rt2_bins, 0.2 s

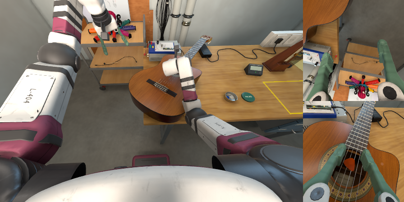R 646 -200 130, 75 -44 -49, -51 -86 0, 35. L 629 152 255, 20 -10 -98, -40 90 -17, 100. Camera 120 -3 540, 54 -2 -84, -5 -100 0

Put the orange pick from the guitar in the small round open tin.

0 128 128 128 128 128 128 166 128 128 128 128 128 128 0
